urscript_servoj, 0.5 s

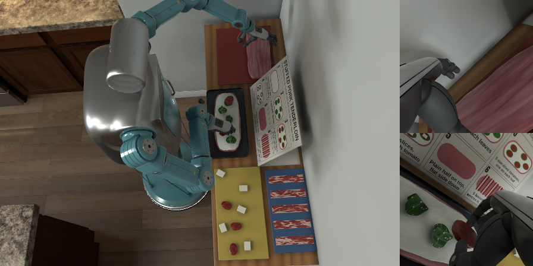R joints 37 17 -85 113 -1 -108 99, 328 -41 932, 0 -1 -100, 95 -32 0, 16, tips 17 25 106, 18 67 108, 6 45 63. L joints 78 48 -116 59 93 -17 12, 579 408 931, 0 0 -100, -100 10 0, 96, tips 15 32 111, 21 -125 112, 4 -125 113. Torso joints 452. Base. Camera 288 -636 2367, -4 39 -92, 99 -11 -9
servoj([0.6452, 0.2916, -1.4774, 1.9760, -0.0090, -1.8809, 1.7338]) # right
rq_move(213) # right
set_thumb([0.017, 0.025, 0.106]) # right
set_index([0.018, 0.067, 0.108]) # right
set_middle([0.006, 0.045, 0.063]) # right
servoj([1.3659, 0.8301, -2.0316, 1.0325, 1.6214, -0.2984, 0.2070]) # left
rq_move(0) # left
set_thumb([0.015, 0.032, 0.111]) # left
set_index([0.021, -0.125, 0.112]) # left
set_middle([0.004, -0.125, 0.113]) # left
set_torso([0.452])
set_base([0.000, 0.000, 0.0000])

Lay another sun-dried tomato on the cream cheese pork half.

servoj([0.7089, -0.0166, -1.5326, 1.6289, 0.0209, -1.7121, 1.6237]) # right
rq_move(253) # right
set_thumb([0.017, 0.029, 0.105]) # right
set_index([0.018, 0.062, 0.106]) # right
servoj([1.3694, 0.8313, -2.0347, 1.0371, 1.6154, -0.2986, 0.2147]) # left
set_thumb([0.014, 0.032, 0.110]) # left
set_base([0.000, 0.000, -0.0001])
